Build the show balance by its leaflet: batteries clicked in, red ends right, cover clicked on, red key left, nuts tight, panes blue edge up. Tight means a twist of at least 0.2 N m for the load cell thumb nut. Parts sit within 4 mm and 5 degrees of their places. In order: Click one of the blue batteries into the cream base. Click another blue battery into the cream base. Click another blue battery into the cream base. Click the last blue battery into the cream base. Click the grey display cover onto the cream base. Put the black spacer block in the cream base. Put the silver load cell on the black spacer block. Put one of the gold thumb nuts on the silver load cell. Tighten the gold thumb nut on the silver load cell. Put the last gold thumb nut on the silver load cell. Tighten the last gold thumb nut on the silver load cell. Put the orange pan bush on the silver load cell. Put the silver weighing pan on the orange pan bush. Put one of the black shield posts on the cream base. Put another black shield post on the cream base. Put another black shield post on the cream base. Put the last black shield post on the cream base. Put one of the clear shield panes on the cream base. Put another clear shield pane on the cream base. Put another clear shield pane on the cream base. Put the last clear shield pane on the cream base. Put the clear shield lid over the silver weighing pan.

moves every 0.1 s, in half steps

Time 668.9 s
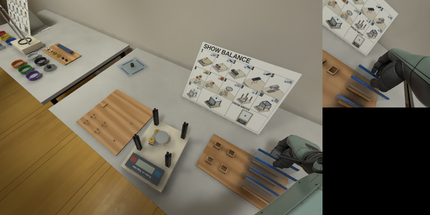C553 R602642297500600500559500581017t519538648i531574650m508574649r486548580e513584228

R500506500
R500504500
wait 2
Rt500501500i500499500m500499500
Rt500504500i500496500m500496500
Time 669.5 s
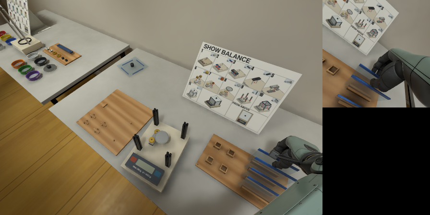C553 R602643297500600500559500581017t519538648i531574650m508574649r486548580e513584228

hold
Rt500504500i500496500m500496500
Rt500503500i500496500m500496500
Rt500503500i500496500m500496500
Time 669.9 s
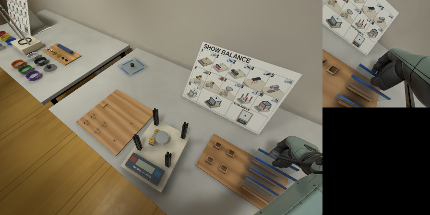C553 R602643297500600500559500581007t520543648i531569650m508569650r486548580e513584228

Rt500503500i500496500m500496500
Rt500503500i500495500m500495500
Rt500503500
Rt500502499i500499499m500499499
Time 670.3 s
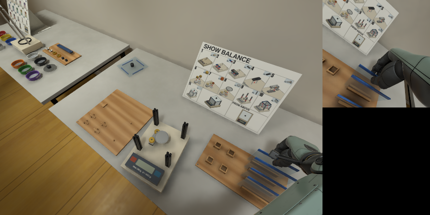C553 R602643297500600500559500581001t520544649i531564650m508564650r486548580e513584228

Rt501510497i499497498m500497498r500500497
Rt502517494i498494497m499494496r500500496
Rt502518493i498492497m499493496
Rt502517494i498491497m499492496r500500496
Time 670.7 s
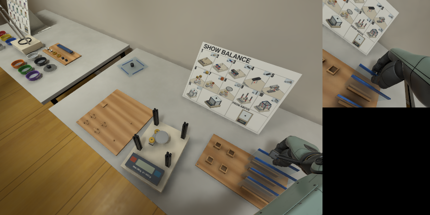C553 R602643297500600500559500581000t520547648i531564649m508564649r486548576e513584228

hold
Rr500500497
Rr500501497
hold
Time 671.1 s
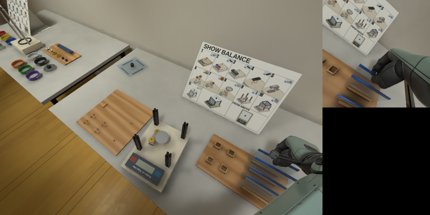C553 R602643297500600500559500581000t520547648i531564650m508564649r486548573e513584228

Rr500501497
hold
Rr500501497
hold
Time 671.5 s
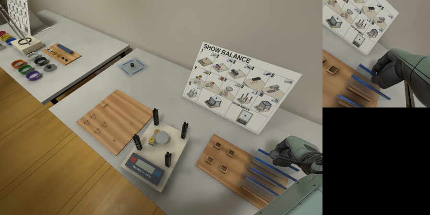C553 R602643297500600500559500581000t520547648i531564650m508564649r486550569e513584228

hold
R498496499r500502499
R498484499e497486501
R500468500e499466502
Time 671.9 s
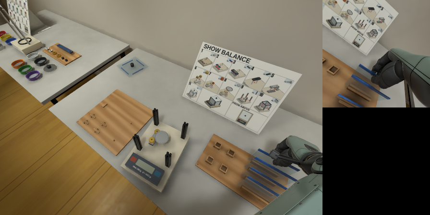C553 R602641297500600500559500581000t520547648i531564650m508564649r486552567e513583228

R502454501e502456501
R500446500e499458502
R500452500e499460502
R500460500e499460502
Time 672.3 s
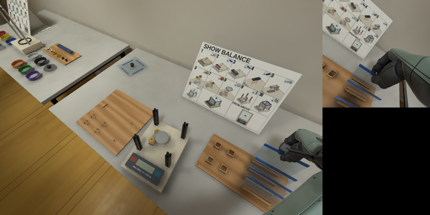C553 R602632297500600500559500581000t520547648i531564650m508564649r486552567e513574228

R500462500e500460500
R500460500e500460500
R500462500e499460502
R500466500e497460501
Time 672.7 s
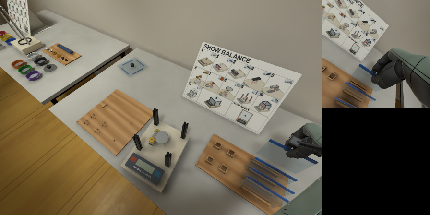C553 R602622297500600500559500581000t520547648i531564650m508564649r486552567e513565228

R500476500e497464501
hold
hold
hold
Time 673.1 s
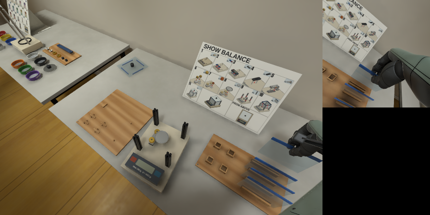C553 R602619297500600500559500581000t520547648i531564650m508564649r486552567e513560228

hold
hold
R493490503
R488482507
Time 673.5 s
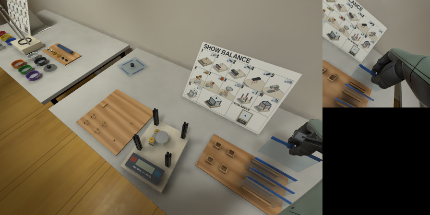C553 R601618298500600500559500581000t520547648i531564650m508564649r486552567e513561228

R485474512
R480466516
R468462520
R457464522498498499500
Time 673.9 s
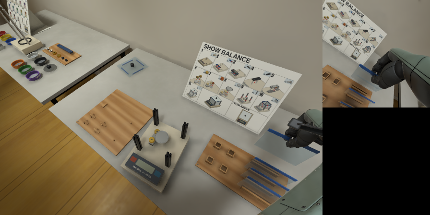C553 R596611301500600500559500581000t520547648i531564650m508564649r486552567e510562229

R447474523
R443482523501496498500
R440486523
R439488525503496499500t501516494i498491496m500493497
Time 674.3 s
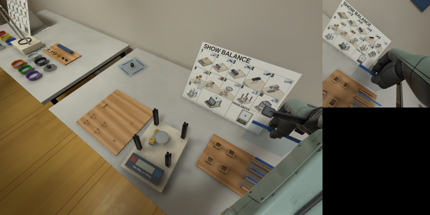C553 R583606307502600501557498582000t520547648i531564650m508564649r486552567e502567229

R439490525501496498500
R439488525500496500500
R437488524502494501500
R438490522503494499500
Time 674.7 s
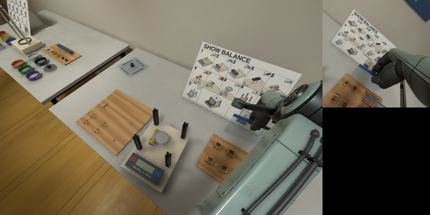C553 R569604312503600502554497584000t520547648i531563649m508564649r486552567e494570228

R438490522501496498500
R437490524500496500500
R439490525500496500500
R440490523501496498500
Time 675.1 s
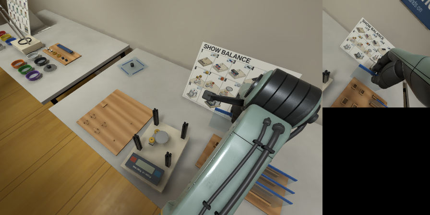C553 R555602317505600503551495586000t520547648i531563649m508564649r486552567e487573228

R439490525
R439494525502498501500
R438498527
R438500527
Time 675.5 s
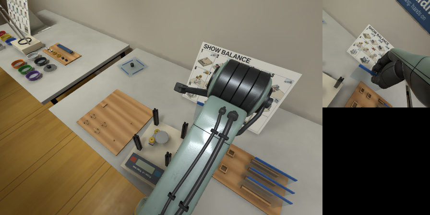C553 R541601323505600504550494586000t520547648i531563649m508564649r486552567e481575227

R438502527
R438500527
R438500527
R439502528
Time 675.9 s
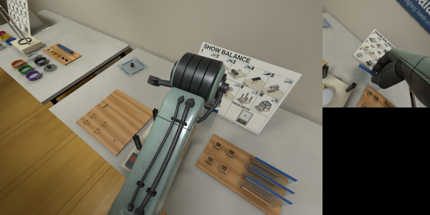C553 R529601328505600504550494586000t520547648i531563649m508564649r486552567e476576228

R441502526
R439500525500498500500
R438500527
R441500526
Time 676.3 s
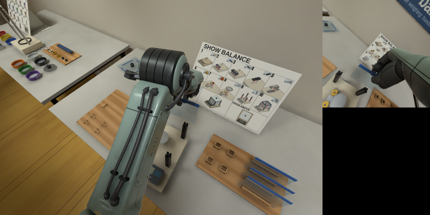C553 R514601335505600504550494587000t520547648i531563649m508564649r486552567e472576229

R450502523
R460506517
R476510511
R488512504
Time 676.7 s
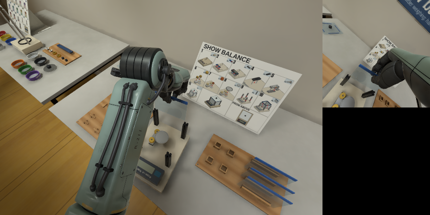C553 R507603338505600504550494587000t520547648i531563649m508564649r486552567e469576230

R494508501
hold
hold
R502500501500502500500
R503500499499504497500
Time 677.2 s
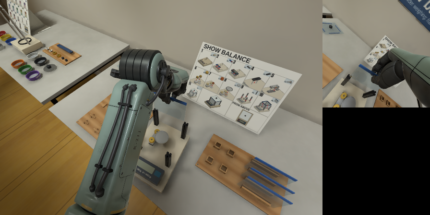C553 R506604338505600504550494587000t520547648i531563649m508564649r486552567e469576230

R501502498499506494500
R500504500499504494500
R500504500499502497500
R500504500
